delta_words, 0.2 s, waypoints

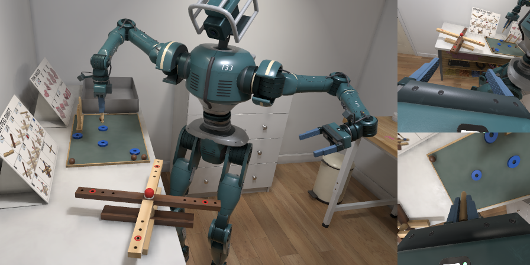R -372 572 1314, -1 100 0, -14 0 99, 14. L 435 494 983, -92 38 -12, -12 0 99, 110. Base. Camera 796, 4 44 90, 100 -10 0

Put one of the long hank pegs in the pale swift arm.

R right 38 down 1 near 39 tipaway 0 close 14 L right 0 B500500500
